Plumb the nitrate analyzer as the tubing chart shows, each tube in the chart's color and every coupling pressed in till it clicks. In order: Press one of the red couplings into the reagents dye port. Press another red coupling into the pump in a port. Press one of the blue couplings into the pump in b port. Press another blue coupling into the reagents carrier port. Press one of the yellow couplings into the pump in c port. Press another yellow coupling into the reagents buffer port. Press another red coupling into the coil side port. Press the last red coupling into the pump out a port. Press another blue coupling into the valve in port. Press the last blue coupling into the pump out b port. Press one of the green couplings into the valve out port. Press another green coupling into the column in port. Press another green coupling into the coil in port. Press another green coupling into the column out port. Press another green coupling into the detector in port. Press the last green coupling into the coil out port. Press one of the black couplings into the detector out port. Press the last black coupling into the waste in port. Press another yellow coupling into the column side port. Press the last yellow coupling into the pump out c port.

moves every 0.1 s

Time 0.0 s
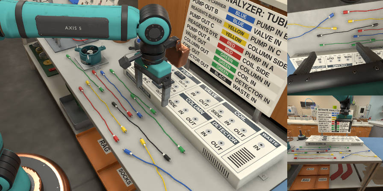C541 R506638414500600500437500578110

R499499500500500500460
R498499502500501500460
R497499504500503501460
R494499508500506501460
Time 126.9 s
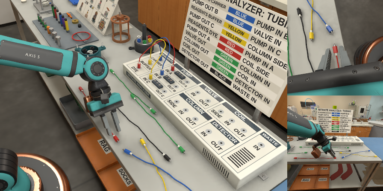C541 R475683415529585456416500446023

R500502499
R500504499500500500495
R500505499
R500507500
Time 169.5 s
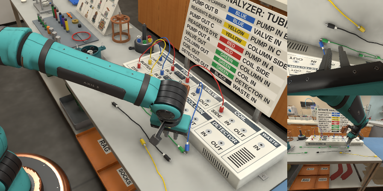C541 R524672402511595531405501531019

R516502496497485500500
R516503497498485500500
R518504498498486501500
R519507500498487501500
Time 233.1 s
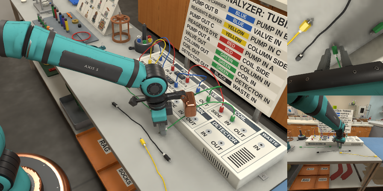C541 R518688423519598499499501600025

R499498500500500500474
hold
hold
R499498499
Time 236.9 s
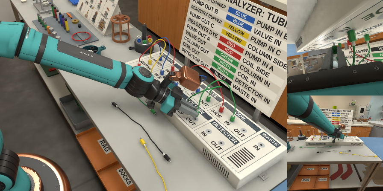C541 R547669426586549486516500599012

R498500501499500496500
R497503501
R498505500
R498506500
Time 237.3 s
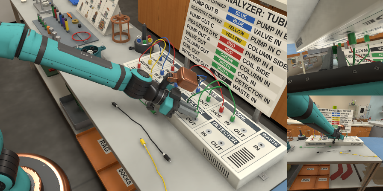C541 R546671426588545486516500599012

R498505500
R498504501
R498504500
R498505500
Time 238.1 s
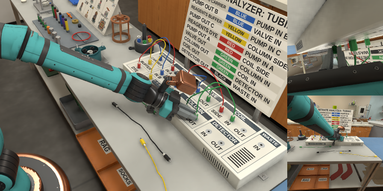C541 R546674426588544486516500599012

R499507499
hold
hold
hold
R499504500
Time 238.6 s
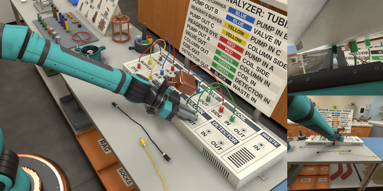C541 R546674426589544486516500599012

R499503500
R499502500
R499501499
R499500499
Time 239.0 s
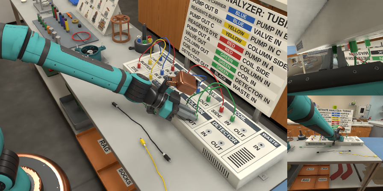C541 R546674426588544486516501599012

hold
R498500500
hold
hold
R498500500500500500514
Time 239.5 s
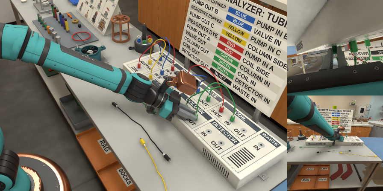C541 R546674426588545486516501599012

R498500499500500500507
hold
hold
R499498500
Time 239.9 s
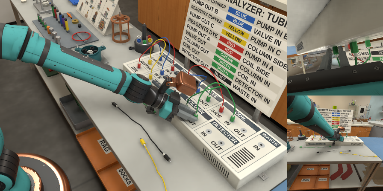C541 R546675426588545486516501599019

hold
hold
hold
R494496502
R488493503500500500505
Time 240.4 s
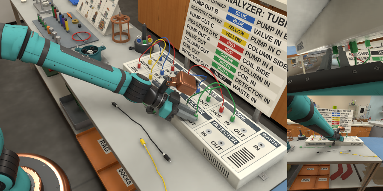C541 R545674427588545486516501599019

R480488505
R475485504500500501500
R471485502501499504497
R470485500501498507500
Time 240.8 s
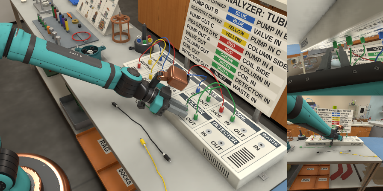C541 R536670428587548486515500599021

R471487499501497509500
R475489498501496510500
R480491498501496510500
R483493498501496510500
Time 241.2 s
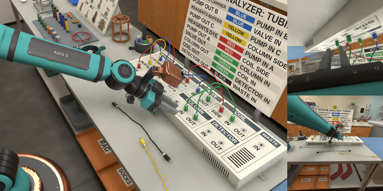C541 R528666427581558491511501599021

R483494499501495512500
R480495499501494515500
R477496500501492517500
R474497500501490518500
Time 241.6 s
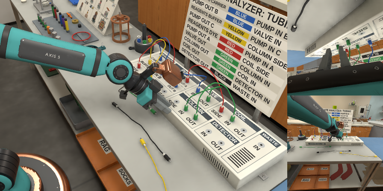C541 R521665426570572497503501600021

R472498500500489517500
R473498500499487516500
R474498500498485515500
R477499500497484513500
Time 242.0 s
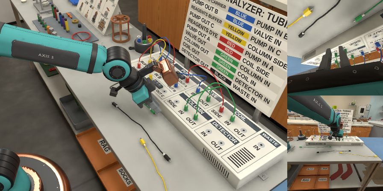C541 R512664426554584506486502599021

R479499501497483512500
R482500501496483511500
R483500500496482510500
R485501500496482510500
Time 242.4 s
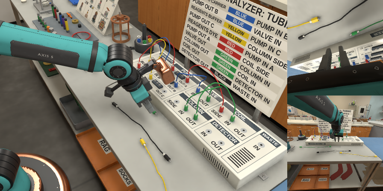C541 R505665426540591512464503593021

R486500500496482509500
R487499501496482509500
R487498501496482508500
R487499501496482508500
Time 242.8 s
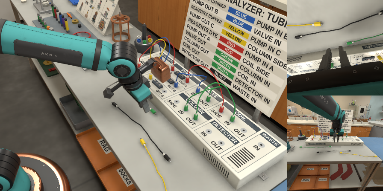C541 R501664427527595515443503582021

R488499501496481507500
R489499501495481507500
R491499500496484505500
R494499500497490503500
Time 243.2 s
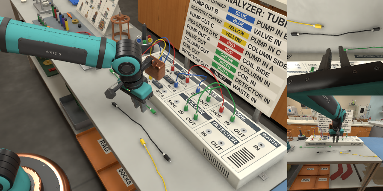C541 R498665427516598515426502567021

hold
hold
hold
R496498502498494502500
R494498503496487504500
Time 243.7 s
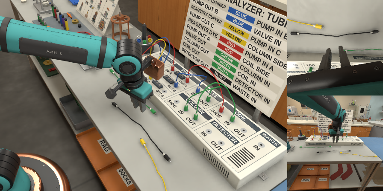C541 R497664427514598514424502565021

R493498504495482505500
R493499504494481505500
R493499505493481505500
R495499505493481504500
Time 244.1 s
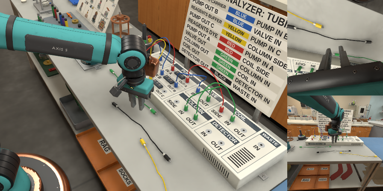C541 R495664428506599509411501545021

R498500505492481503500
R500501505492481502500
R501503506492482501500
R502503507492482500500
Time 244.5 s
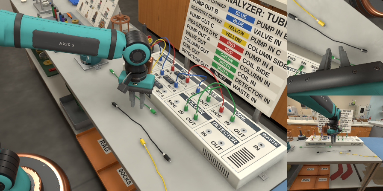C541 R495665430501600499402502522021

R503503508492482499500
R504504509492481498500
R505505510491481497500
R506506511491482497500
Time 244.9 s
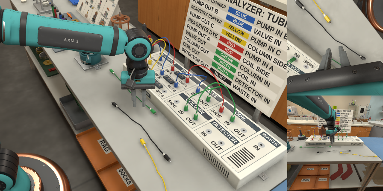C541 R497667434505599490400505498021

R506506511491482496500
R507507511492482496500
R507508511492482495500
R509509512492482495500
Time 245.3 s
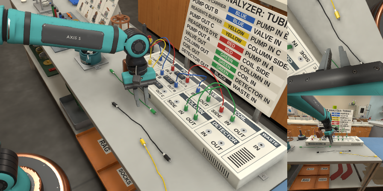C541 R500670438513597481404508474021

R509509513492482495500
R509510513492482494500
R511511514492483493500
R512513515493484493500
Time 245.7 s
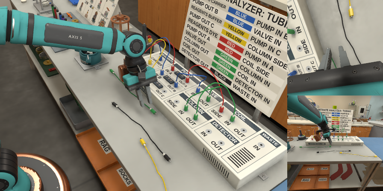C541 R504674443525594475413510452021

R513516514494486493500
R511518513496488493500
R508515510497492494500
R505511508498494496500
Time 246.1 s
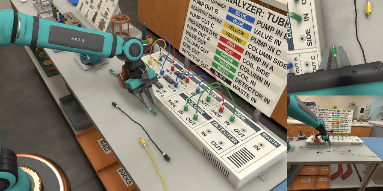C541 R509681448536589473422513439021

R503506505
hold
R499500500500500499500
hold
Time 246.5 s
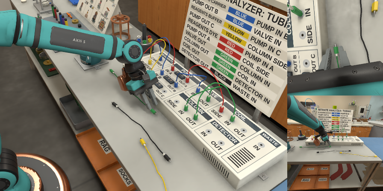C541 R510682449539588474424514437021

R499498500
hold
R499500500
R499502500
R499504501
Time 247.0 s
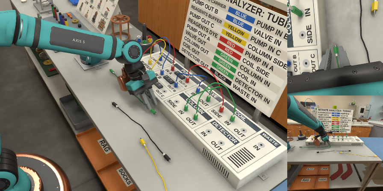C541 R509683449539588473424515437021

R500506501
R501509501
R502511501
R502511501
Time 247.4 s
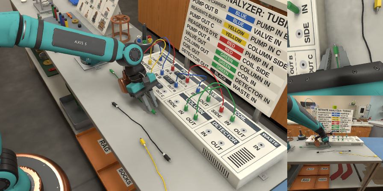C541 R510686449539588473424515437021

R501509501
R500507501
R500505501
hold
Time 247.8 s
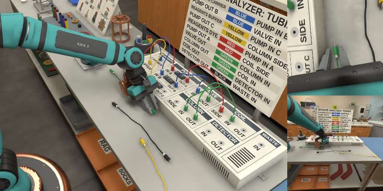C541 R511690450539588473424515437021

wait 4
R499500500
hold
hold
R499500500500500500479
hold
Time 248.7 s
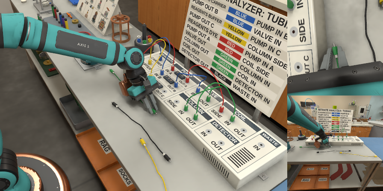C541 R511690450539588473424514437013

hold
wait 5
R499495498501500501500
R497490496502500502500
R495482493503501504500
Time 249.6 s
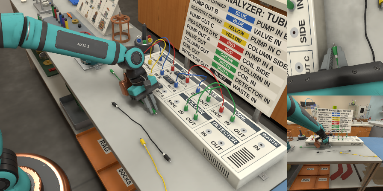C541 R511689449538589474424514437013

R493477489504501506500
R492473482506502508500
R490472475508503511500
R489475467510506512500
